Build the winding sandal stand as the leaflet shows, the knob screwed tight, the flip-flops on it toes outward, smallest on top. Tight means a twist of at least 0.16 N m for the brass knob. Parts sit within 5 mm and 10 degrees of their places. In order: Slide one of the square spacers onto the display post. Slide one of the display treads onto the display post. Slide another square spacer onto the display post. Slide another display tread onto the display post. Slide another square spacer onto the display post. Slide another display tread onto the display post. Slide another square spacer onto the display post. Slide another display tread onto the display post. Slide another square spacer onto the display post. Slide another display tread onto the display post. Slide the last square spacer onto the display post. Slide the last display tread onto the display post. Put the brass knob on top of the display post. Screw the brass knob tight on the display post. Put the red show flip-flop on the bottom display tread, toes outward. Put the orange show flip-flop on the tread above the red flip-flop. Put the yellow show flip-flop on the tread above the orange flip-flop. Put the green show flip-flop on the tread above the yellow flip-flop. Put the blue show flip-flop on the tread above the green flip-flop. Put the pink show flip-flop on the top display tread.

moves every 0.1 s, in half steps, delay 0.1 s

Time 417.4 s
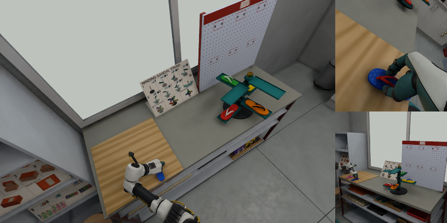C552 R451746333495599509588500547025t516527624i524562625m506574625r490540566l479539559e487684261

Ri500495500
Ri500495500
Ri500494500
Ri500494500
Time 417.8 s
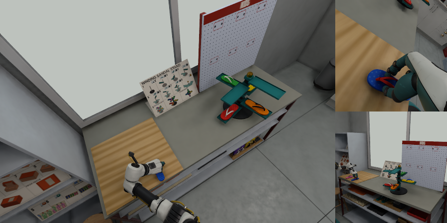C552 R451746333495599509588500547024t515525624i524555626m506574625r490540566l479539559e487684261

Rt500503500i499498499m500498500
Rt500508499i499497498m500496499r500501498l500500498
Rt500509498m500496499r500500497
Rt500505499i500499499r500500497l500500497
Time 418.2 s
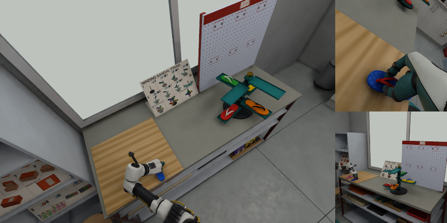C552 R451746333495599509588500547019t515528624i524553625m506572625r490540564l479539558e487684261

Rt500505499i499497499m500496499r500500497
Rt501506499i499496499r500500497l501501498
Rt501508499m500495499r500500497l501501498
R502492498r500500497l501501498
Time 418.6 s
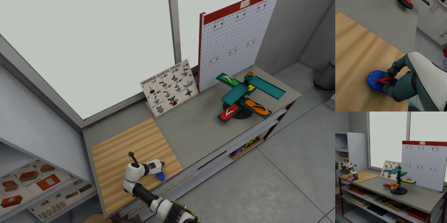C552 R451746333495599509588500547019t515528624i524552625m507571625r490540561l479540555e487684261

R500472500498500500500t501509498i499495498m500494498l500500498
R499448504498498498500r500501497l500500498
R497426505495496497500
R497416503493494497500i499496499l500501498
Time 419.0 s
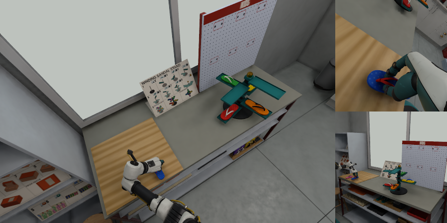C552 R451739334496600508588500548018t515528624i524552625m507571625r490541558l479540553e487684261

R496426501
R500446498t501511497i498495498m499492498r499501499
R502470498500500498500t501510497i499495498m499493498l500501499
Rt500509498i499496498r499501499
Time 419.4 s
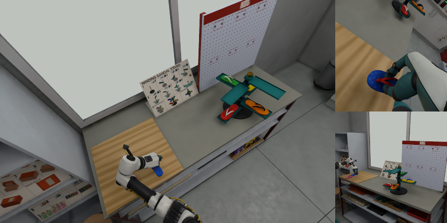C552 R450726334497600505587501550014t515530624i524553625m506566624r490542556l478541551e487683263

R500496498t501508498i499493498m500499500r500502499
Ri498493498
hold
Rt502510498i498493498m500498500 B498496498
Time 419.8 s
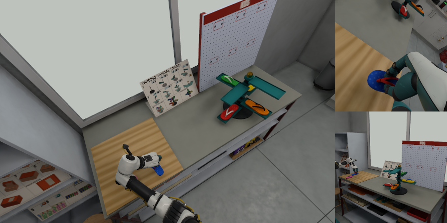C552 R450726334497600505587500550014t514530624i524552626m506566624r490543556l478542551e487683263

B495490495
Ri498491497m500497499 B492484492
Rt503511497 B489477488
B486471485
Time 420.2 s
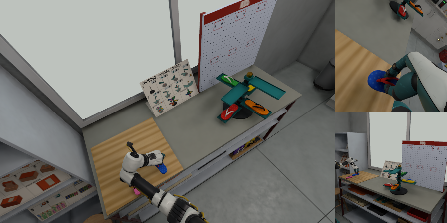C552 R459725339497600505588500547013t514530624i525552626m506565624r490543556l478542551e495683267

B483467483
Rt503512497i497491496 B481464481
Rm500497499 B481462480
B481462480
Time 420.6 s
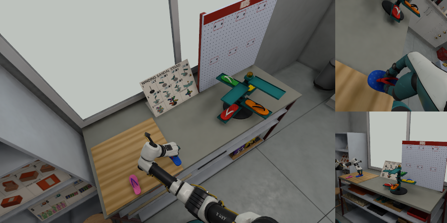C552 R480726349497600505590500543013t514531624i525552626m506565624r490543556l478542551e509683274

B481463480
Rt504513496i497490496 B482465482
B483467483
B486472486
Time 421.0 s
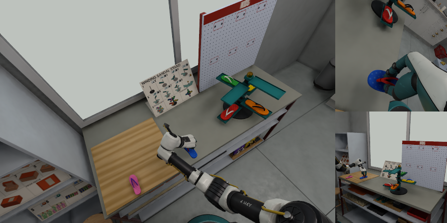C552 R504726359497600505593500538013t515531624i525552626m506565624r490543556l478542551e529683283

B489478489
B492484491
B496491495
hold
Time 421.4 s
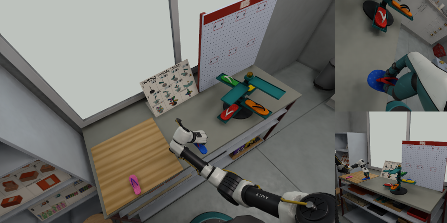C552 R518725364497600505594501535013t515531624i525552626m506565624r490543556l478542551e542683287

hold
hold
hold
hold
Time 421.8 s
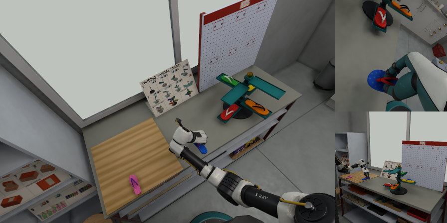C552 R517726364498600505594500535013t515531624i525552626m506565624r490543556l478542551e543683288

hold
hold
hold
hold
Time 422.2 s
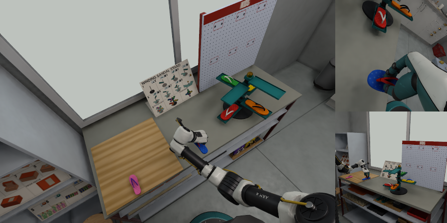C552 R518726365498600505594500535013t515531624i525552626m506565624r490543556l478542551e543683288

R510482500498490500500
R522468505497476503500
R533454509495464503500
R541442511493454504500
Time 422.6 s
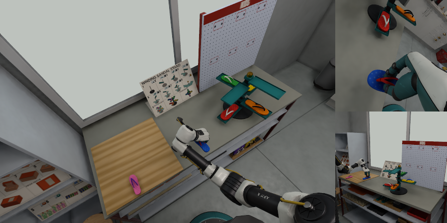C552 R522720366496600502587503549013t515531624i525552626m506565624r490543556l478542551e549685288

R547432516491446504500
R549428520490444502500
R553426527492444502500t504513497i496491497m500497499
R555424537492444502500
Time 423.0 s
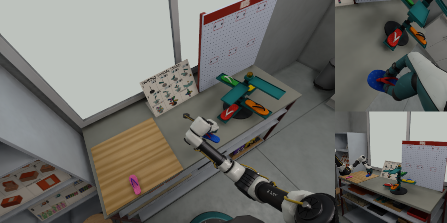C552 R531708369494600494565508576013t515531624i525552626m506565624r490543556l478542551e562686292

R555420545492446502500
R555418551492448502500
R554420560493452504500
R555422570495456505500
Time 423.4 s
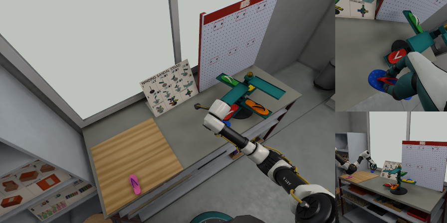C552 R543692380497599487530513594012t516531624i524553626m506564624r490543556l478542551e586675307

R556422578497456505500
R558422583499454506500
R555426580500454508500
R552432578502456508500
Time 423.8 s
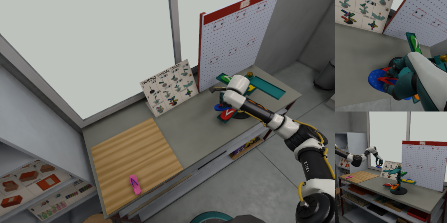C552 R557674398499599483492517598012t516531624i524553626m506564624r490543556l478542551e611642321

R545446574504460507500i497488495
R542458570506462507500
R543474562508464506500
R547492555510466506500
